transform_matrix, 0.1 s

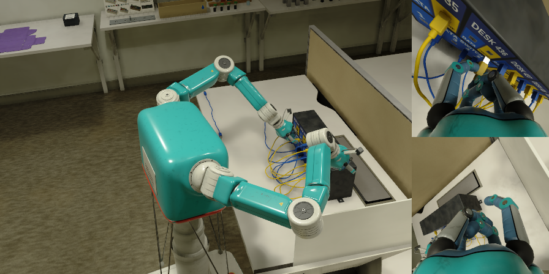R 531 -334 1023, 64 0 -77, -77 0 -64, 0, tips 0 18 95, 19 0 123, 0 -16 67, -18 0 123. L 593 108 837, 61 -18 -77, 74 -23 63, 0, tips 0 -18 96, 12 0 120, 0 16 67, -12 0 120. Base. Camera -305 -1257 2014, 26 77 -58, 93 -36 -7
right matrix: 0.001 -0.768 0.641 0.531 -1.000 -0.003 -0.002 -0.334 0.003 -0.641 -0.768 1.023; gripper: 0.000; thumb: 0.000 0.018 0.095; index: 0.019 0.000 0.123; middle: 0.000 -0.016 0.067; ring: -0.018 0.000 0.123
left matrix: 0.295 0.739 0.606 0.593 0.956 -0.230 -0.184 0.108 0.003 0.633 -0.774 0.837; gripper: 0.000; thumb: 0.000 -0.018 0.096; index: 0.012 0.000 0.120; middle: 0.000 0.016 0.067; ring: -0.012 0.000 0.120
base: 0.000 0.000 0.000

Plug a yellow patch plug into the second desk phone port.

right thumb: 0.000 0.024 0.085; index: 0.018 0.000 0.123; middle: 0.000 -0.016 0.076
left matrix: 0.290 0.733 0.616 0.601 0.957 -0.223 -0.185 0.106 0.002 0.643 -0.766 0.837; thumb: 0.000 -0.023 0.085; index: -0.002 0.000 0.113; middle: 0.000 0.016 0.075; ring: 0.002 0.000 0.113
